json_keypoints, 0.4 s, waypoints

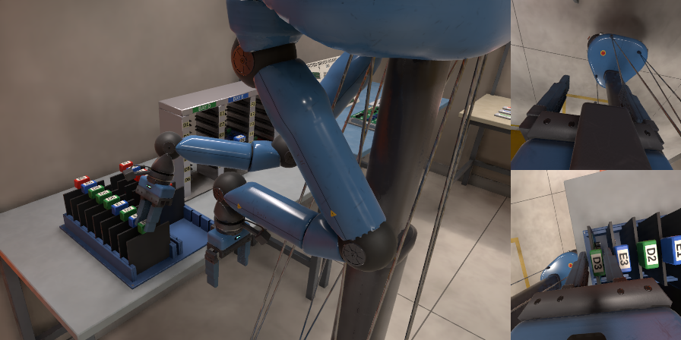R 422 254 142, 1 41 -91, 100 -1 0, 31. L 151 216 124, 0 0 -100, 0 -100 0, 94. Base. Camera -374 787 792, 56 -69 -45, -76 -65 5
{"right": {"points": [420.8, 204.8, 251.6, 396.5, 254.3, 142.1, 447.1, 253.6, 142.2]}, "left": {"points": [150.8, 216.0, 244.0, 150.7, 159.2, 123.9, 150.6, 273.2, 124.1]}, "base": [0.0, 0.0, 0.000]}

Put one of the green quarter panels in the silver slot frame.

{"right": {"points": [420.2, 203.6, 252.0, 412.7, 253.1, 142.5, 432.7, 252.7, 142.8]}, "left": {"points": [150.5, 216.5, 244.6, 150.3, 158.7, 125.0, 150.1, 272.7, 124.3]}, "base": [0.0, -0.4, 0.000]}
